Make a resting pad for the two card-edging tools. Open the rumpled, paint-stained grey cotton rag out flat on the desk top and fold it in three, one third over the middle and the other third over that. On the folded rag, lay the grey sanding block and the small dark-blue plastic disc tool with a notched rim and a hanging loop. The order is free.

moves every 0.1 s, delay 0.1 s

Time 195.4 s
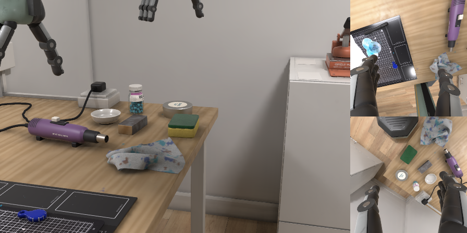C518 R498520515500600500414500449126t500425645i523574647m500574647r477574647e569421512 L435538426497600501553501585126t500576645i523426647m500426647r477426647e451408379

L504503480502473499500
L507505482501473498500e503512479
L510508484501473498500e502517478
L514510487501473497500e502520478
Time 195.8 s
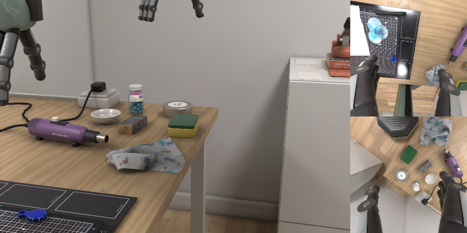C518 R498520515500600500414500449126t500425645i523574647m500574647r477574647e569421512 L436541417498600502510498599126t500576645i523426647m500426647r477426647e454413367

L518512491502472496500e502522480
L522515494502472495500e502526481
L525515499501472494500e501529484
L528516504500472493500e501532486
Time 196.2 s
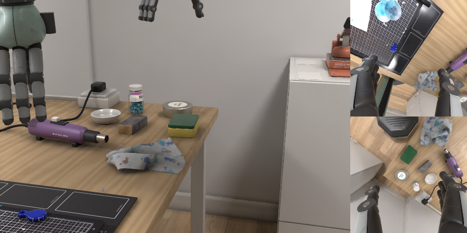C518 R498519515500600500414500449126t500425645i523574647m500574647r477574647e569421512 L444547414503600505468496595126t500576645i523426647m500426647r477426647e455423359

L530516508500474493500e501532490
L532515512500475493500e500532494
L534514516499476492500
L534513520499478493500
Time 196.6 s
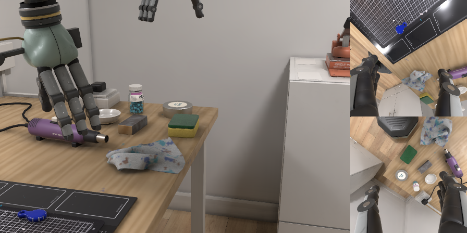C518 R498519515500600500414500449126t500425645i523574647m500574647r477574647e569421512 L457554419512599508434502575126t500576645i523426647m500426647r477426647e455436356

L536512522498479493500
L535508524497480493500e496529513
L535506526497482493500e495526518
L535505528497482494500e494525523
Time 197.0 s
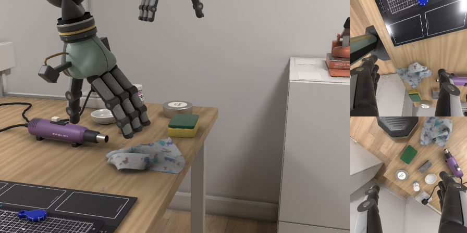C518 R498519515500600500414500449126t500425645i523574647m500574647r477574647e569421512 L471559428520598510415512552126t500576645i523426647m500426647r477426647e453448361

L533503526496484495500e494522524
L530499524495486496500e494517526
L527498523495487498500e494514529
L523497521495488499500e494510529
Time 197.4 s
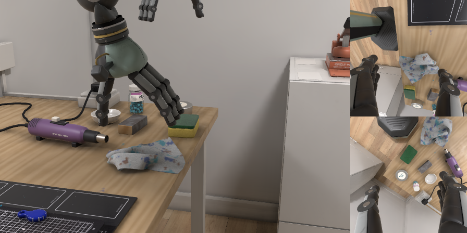C518 R498519515500600500414500449126t500425645i523574647m500574647r477574647e569421512 L485560440524597509407521529126t500576645i523426647m500426647r477426647e450455372

L520496519495489500500e494506530
L517494517495490501500e494503530
L513494515496490503500e495500530
L509494513496491504500e496497529
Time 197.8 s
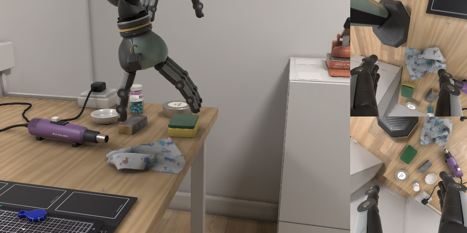C518 R498520515500600500414500449126t500425645i523574647m500574647r477574647e569421512 L492558448522597506403522512126t500576645i523426647m500426647r477426647e448457385

L507493511496492504500e497494528
L504493509496492504500e497493526
L502493509497493505500e497492525
L500493507498493506500e498491523
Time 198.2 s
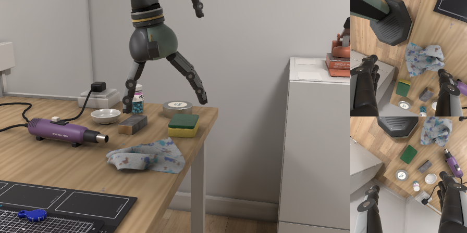C518 R498520515500600500414500449126t500425645i523574647m500574647r477574647e569421512 L494556453516599503401516498126t500576645i523426647m500426647r477426647e447454396

L498493506498494506500e499490521
L497494505498494505500e500490519
L496494504498495505500e500490517
L496494503499496505500e500491515
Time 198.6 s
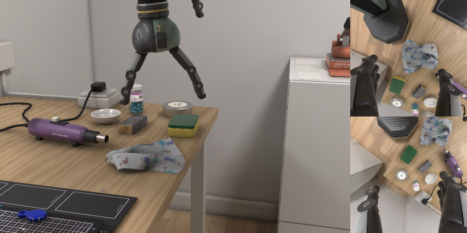C518 R498519515500600500414500449126t500425645i523574647m500574647r477574647e569421512 L493553455508600501401508489126t500576645i523426647m500426647r477426647e446449404

L496494503499496505500e500492513
L497495503500497504500e501494510
L498496502500497503500e500495507
L499498500e500497504
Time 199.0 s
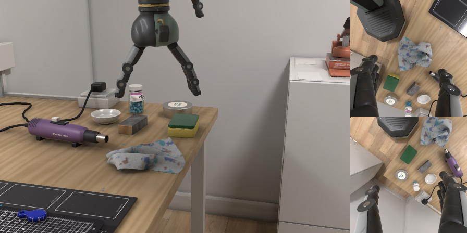C518 R498519515500600500414500449126t500425645i523574647m500574647r477574647e569421512 L490552457501600500401501483126t500576645i523426647m500426647r477426647e446446408

L500498500
hold
hold
hold
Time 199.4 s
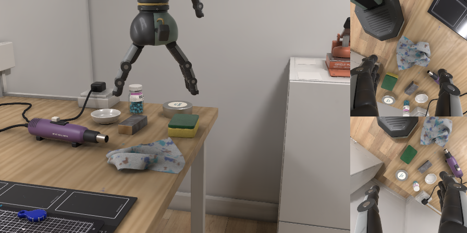C518 R498520515500600500414500449126t500425645i523574647m500574647r477574647e569421512 L490551457501600500402501482126t500576645i523426647m500426647r477426647e446446408

hold
hold
L502498499
L503498499
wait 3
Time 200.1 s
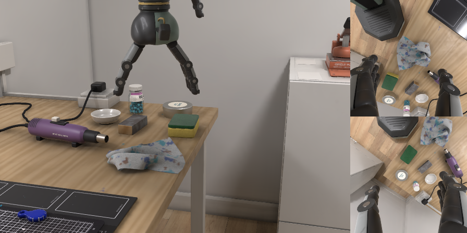C518 R498520515500600500414500449126t500425645i523574647m500574647r477574647e569421512 L490551457501600500402501482126t500576645i523426647m500426647r477426647e446446408

L502503500500499501500t500496500i500504500m500504500r500504500
L503506500t500493500i500508500m500508500r500508500
L504509500500499500500t500490500i500510500m500510500r500510500
L504510500500499500500t500489500i500510500m500510500r500510500
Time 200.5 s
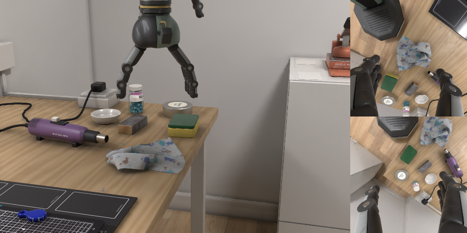C518 R498520515500600500414500449126t500425645i523574647m500574647r477574647e569421512 L491554457500600500402500481117t500569645i523434647m500434647r477434647e447448410

L504512500500499500500t500491500i500510500m500510500r500510500
L505513501500499500500t500493500i500510500m500510500r500510500
L505514501500498500500t500494500i500511500m500511500r500511500
L505515501t500494500i500511500m500511500r500511500
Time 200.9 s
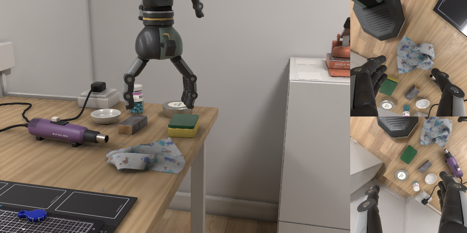C518 R498520515500600500414500449126t500425645i523574647m500574647r477574647e569421512 L492560457500600500402500479095t500559646i523447647m500447647r477447647e448451412

L505515500500499501500t500493500i500511500m500511500r500511500
L505515500500498501500t500492499i500511500m500511500r500511500
L505515501500498500500t500491499i500511500m500511500r500511500
L505515501t500490500i500511500m500511500r500511500
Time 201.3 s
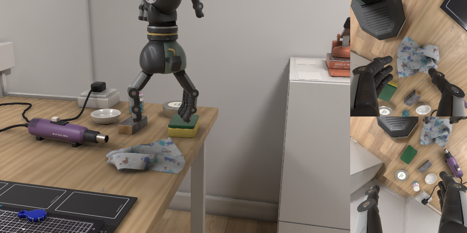C518 R498520515500600500414500449126t500425645i523574647m500574647r477574647e569421512 L494566458499600499403499477076t500552645i523459647m500459647r477459647e449455414

L505514501500499500500t500490500i500512500m500512500r500512500e503507507
L505513500500498500500t500490500i500510500m500510500r500510500e503506506
L504512500t500491500i500505500m500505500r500505500e503507505
L504511500501499500500t500490500i500504500m500504500r500504500e503507504
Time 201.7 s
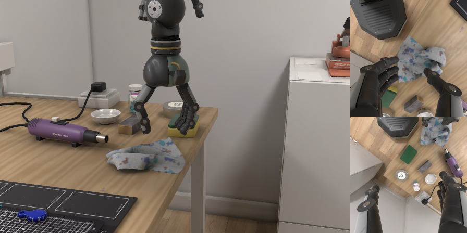C518 R498520515500600500414500449126t500425645i523574647m500574647r477574647e569421512 L495573458500600499403500475051t500540645i523472647m500472647r477472647e450459417

L503509500t500489500e503506503
L503507500500499501500t500498499i500503499m500503499r500503499e503505503
L503504500t500491498i500505499m500505499r500505499
L502501500t500497500i500500499m500500499r500500499
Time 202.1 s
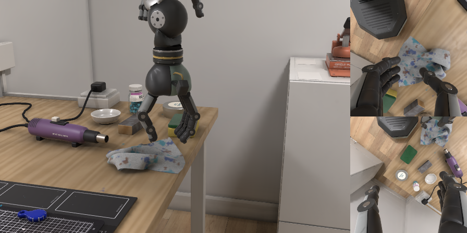C518 R498519515500600500414500449126t500425645i523574647m500574647r477574647e569421512 L496577459499600499404499473039t500532645i523475646m500475646r477475646e452461419

Lt500496500i500499500m500499500r500499500
Lt500496500i500501500m500501500r500501500
Lt500499501i500499501m500499501r500499501
L501501500500500499500t500499500
L501504500
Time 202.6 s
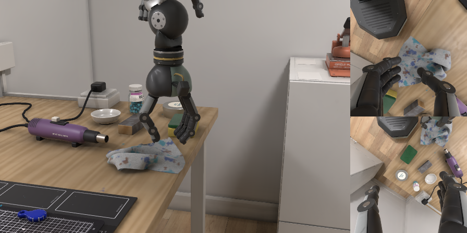C518 R498520515500600500414500449126t500425645i523574647m500574647r477574647e569421512 L496577459500600499404500474036t500528645i523475647m500475647r477475647e452461418

L501507500i500499500m500499500r500499500
L501508500501500499500
L501509500
L500510499501500499500
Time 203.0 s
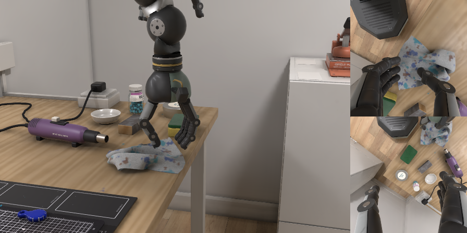C518 R498520515500600500414500449126t500425645i523574647m500574647r477574647e569421512 L496581459501600500404501473036t500528645i523474647m500474647r477474647e452463418

L501510500
L501509500500500499500
L501507500500500499500
L501505499501500499500
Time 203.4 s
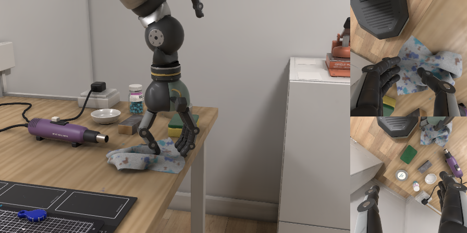C518 R498520515500600500414500449126t500425645i523574647m500574647r477574647e569421512 L496585459503600500404503474036t500528645i523474647m500474647r477474647e453466417

L501503499
hold
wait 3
L502500500
L502502500
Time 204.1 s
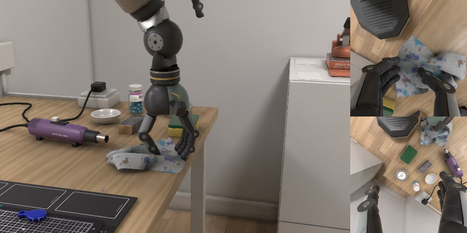C518 R498520515500600500414500449126t500425645i523574647m500574647r477574647e569421512 L496586459503600501404504474036t500528645i523474647m500474647r477474647e453466417

L501502500
L501502499
L501502499
hold
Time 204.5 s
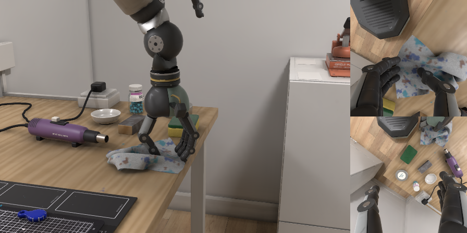C518 R498519515500600500414500449126t500425645i523574647m500574647r477574647e569421512 L496587459503600501404503474036t500527644i523474647m500474647r477474647e453467417

L502502499
Lt500501501
hold
hold
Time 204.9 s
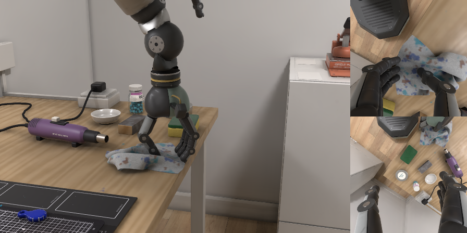C518 R498520515500600500414500449126t500425645i523574647m500574647r477574647e569421512 L496587459503600501404503474036t500527644i523474647m500474647r477474647e453467417

hold
Lt500501501
hold
L502502499499500500500
L502502499499500501500
L502501499499500502500
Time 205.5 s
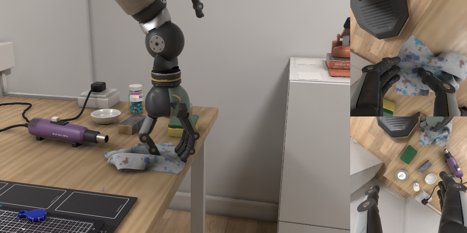C518 R498520515500600500414500449126t500425645i523574647m500574647r477574647e569421512 L496587459502600500404502473036t500527645i523474647m500474647r477474647e454467418

hold
L501502499500500501500t500501501
hold
hold
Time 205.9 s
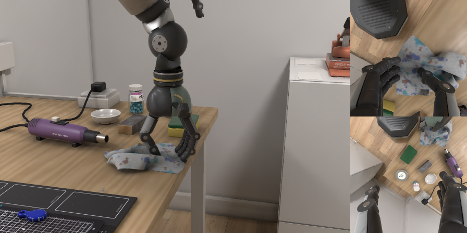C518 R498519515500600500414500449126t500425645i523574647m500574647r477574647e569421512 L496587459500600500404500473036t500528645i523474647m500474647r477474647e454467419

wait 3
Li500499500
Lm500499500r500499500
hold
Lt500502500
Lt500497500i500502500m500502500r500502500
Lt500494499i500504500m500505500r500505500
Li500504500
Lt500494500i500504500m500504500r500504500
Lt500495500i500504500m500504500r500504500
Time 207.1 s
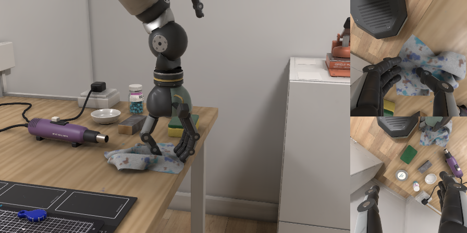C518 R498520515500600500414500449126t500425645i523574647m500574647r477574647e569421512 L496587459500600500404500473028t500523645i523477646m500478646r477478646e454467419

Lt500496500i500504500m500504500r500504500
Lt500495500i500504500m500504500r500504500
Li500504500m500504500r500504500
Lt500496500i500504500m500504500r500504500
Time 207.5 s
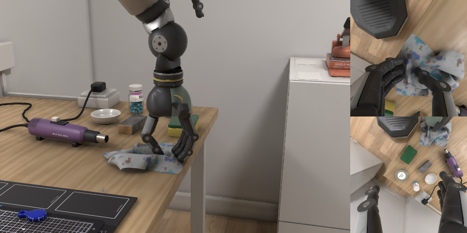C518 R498520515500600500414500449126t500425645i523574647m500574647r477574647e569421512 L496587459500600500404500473018t500518645i523482646m500482646r477482646e454467419

Lt500496500i500504500m500504500r500504500
Lt500496500m500504500r500504500
L502502499t500496501i500504501m500504501r500504501
Lt500496501m500504501r500504501
